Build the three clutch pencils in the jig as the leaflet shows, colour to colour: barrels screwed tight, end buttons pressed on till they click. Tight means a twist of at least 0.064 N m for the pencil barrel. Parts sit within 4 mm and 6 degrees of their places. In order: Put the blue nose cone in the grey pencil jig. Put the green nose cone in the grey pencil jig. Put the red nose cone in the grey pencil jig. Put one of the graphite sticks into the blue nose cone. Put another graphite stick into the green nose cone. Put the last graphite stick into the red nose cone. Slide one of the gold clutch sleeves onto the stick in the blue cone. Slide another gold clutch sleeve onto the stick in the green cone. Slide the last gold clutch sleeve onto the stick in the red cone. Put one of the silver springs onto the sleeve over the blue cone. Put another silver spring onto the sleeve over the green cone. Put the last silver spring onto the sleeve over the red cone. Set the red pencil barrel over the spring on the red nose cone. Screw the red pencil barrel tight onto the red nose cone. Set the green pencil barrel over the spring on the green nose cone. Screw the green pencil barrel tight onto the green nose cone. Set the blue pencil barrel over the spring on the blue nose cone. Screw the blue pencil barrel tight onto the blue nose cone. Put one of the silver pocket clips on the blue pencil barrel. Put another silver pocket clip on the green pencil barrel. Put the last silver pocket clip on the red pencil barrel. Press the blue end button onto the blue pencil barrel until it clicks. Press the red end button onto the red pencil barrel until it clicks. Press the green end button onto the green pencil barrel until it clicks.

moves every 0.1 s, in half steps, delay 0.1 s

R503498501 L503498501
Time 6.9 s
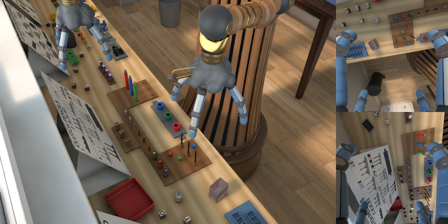C546 R425670497500600501589500455195t500390679i609500679m500609679r391500679e487632573 L531672421500600499411500546195t500610679i610500679m500390679r390500679e591627503

R511500494t500506500i494500500m500494500r506500500 L506494493
R523502481500498500500t500512500i489500500m500489500r511500500 L514486480
R537506462500496500500t500511500i489500500m500489500r511500500 L524476461
R550508447500494500500t500509500i489500500m500489500r511500500 L533466445
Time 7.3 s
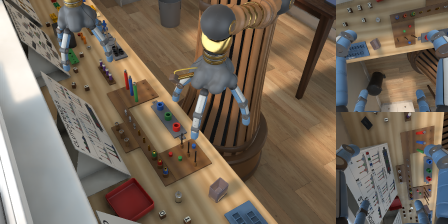C546 R428671494500600501590500455182t500399679i601500679m500601679r399500679e487632573 L532670418500600499411500546195t500610679i610500679m500390679r390500679e591627501

R563510434t500506500i489500500m500489500r511500500 L540460436
R568512425498496501500t500505500i489500500m500489500r511500500 L543460432
R571514426498494501500t500505500i489500500m500489500r511500500 L542458431
R569516429t500507500i489500500m500489500r511500500 L542458431
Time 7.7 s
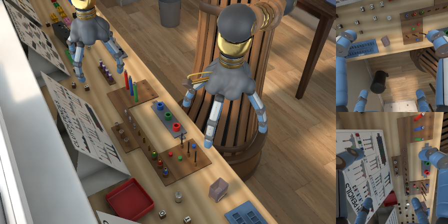C546 R441674479500600501591501459161t500407679i588500679m500588679r412500679e487631568 L540662403500600499411500546195t500610679i610500679m500390679r390500679e589623492

R567516430498496501500t500508500i489500500m500489500r511500500 L542458431
R570514431497496499500t500508500i489500500m500489500r511500500 L543458428
R570512431497496499500t500508500i489500500m500489500r511500500 L542458431
R567514430500496500500t500509500i489500500m500489500r511500500 L541462433
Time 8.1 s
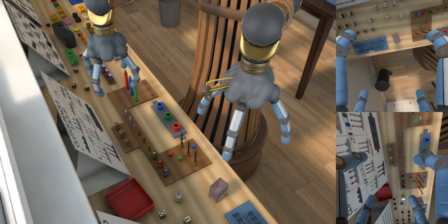C546 R458678460500600502592501462136t500418679i574500679m500574679r426500679e485628558 L551652385500600499411500546195t500610679i610500679m500390679r390500679e588614477

R569516427498494501500t500509500i488500500m500488500r512500500 L535466444
R571516426497494499500t500509500i488500500m500488500r512500500 L526472456
R571518428497496499500t500509500i488500500m500488500r512500500 L520478469
R572518430497496499500t500511500i487500500m500487500r513500500 L514482480
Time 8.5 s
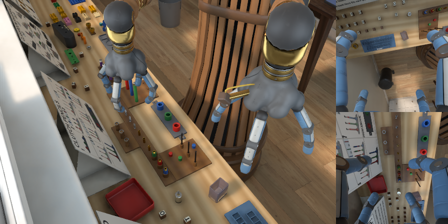C546 R474683443499600502594501465111t500429679i560500679m500560679r440500679e485623545 L557646374500600499411500546195t500610679i610500679m500390679r390500679e589608468

R571520433497496499500t500512500i487500500m500487500r513500500 L507488491
R568518431497496499500t500512500i487500500m500487500r513500500
R561518434497496499500t500513500i487500500m500487500r513500500 L501498504
R554518439497496499500t500513500i487500500m500487500r513500500
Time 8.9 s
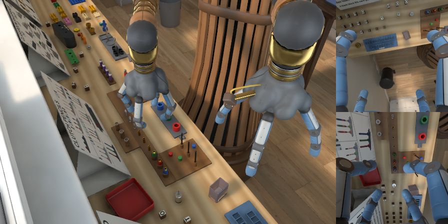C546 R487687430499600503595502468085t500442679i547500679m500547679r453500679e486618534 L558645373500600499411500546195t500610679i610500679m500390679r390500679e589607467

R545518449497496499500t500513499i487500499m500487499r513500499
R536516459496496500500t500513499i486500499m500486499r514500499
R524514474496496500500t500513500i487500500m500487500r513500500
R512514487497496499500t500512500i495500500m500495500r505500500
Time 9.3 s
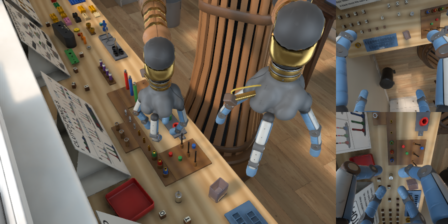C546 R497692418499600502596501471049t500461679i529500679m500529679r471500679e491609521 L558645372500600499411500546195t500610679i610500679m500390679r390500679e589608467

R504508494497496499500t500511500i495500500m500494500r505500500
R501502502t500509500i498500499m500498499r502500499
Rt500506497i486500494m500486494r514500494
Rt500502500i498500500m500498500r502500500
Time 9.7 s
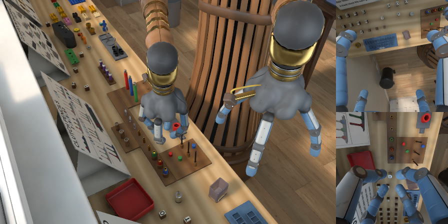C546 R498693417499600501596501473033t500472679i525500679m500525679r475500679e491608520 L558645373500600499411500546195t500610679i610500679m500390679r390500679e589608467

Rt500501500i499500500m500499500r501500500
R499498503t500511495i489500493m500488493r512500493
Rt500501500i503500501m500503501r497500501
R498496505t500502499i497500499m500497499r503500499 L498496505
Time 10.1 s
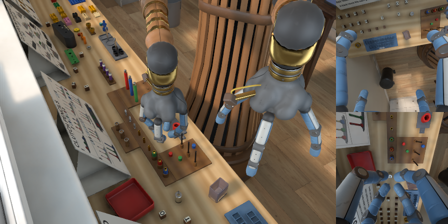C546 R498693417499600501596501473017t500479676i516500674m500515674r484500674e491608520 L558645373500600499411500546195t500610679i610500679m500390679r390500679e589608467

Rt500506497i490500495m500491495r509500495 L498494505
Rt500498502i505500503m500506503r495500503
Rt500500501i500500501m500500501r500500501
Rt500504499i494500497m500494497r506500497
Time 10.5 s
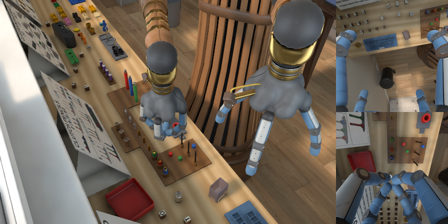C546 R498693417499600501596501473016t500480676i515500675m500515675r485500675e491609520 L558644373500600499411500546195t500610679i610500679m500390679r390500679e589608467

Rt500498502i506500503m500506503r494500503 L500500504
R499506503i508500503m500508503r492500503e498498488 L500506504e502502493
R499518503e498510488 L500516504e502514493
R500530504e498524490 L499528503e499526492
